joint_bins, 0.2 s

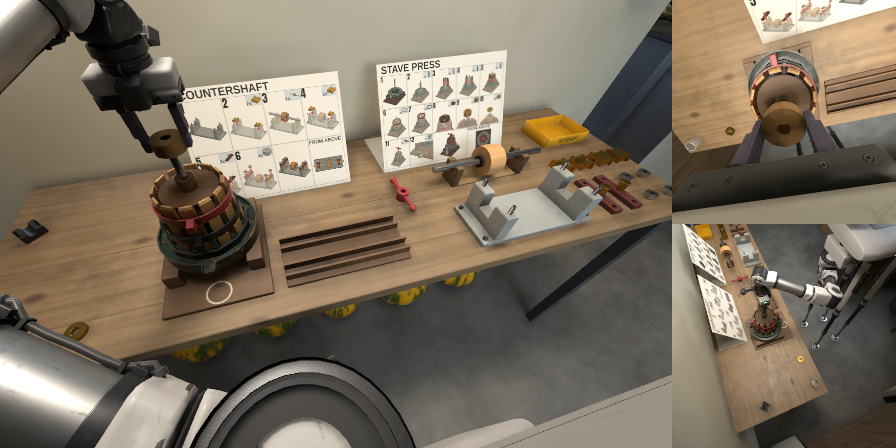R joints -64 111 73 88 69 106 -30, 728 145 1140, 1 0 -100, 0 -100 0, 53. Torso joints 630. Base. Camera 244 -20 1418, 63 -17 -76, -26 -96 0

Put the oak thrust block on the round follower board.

127 127 128 130 129 127 128 99 128 128 128 128
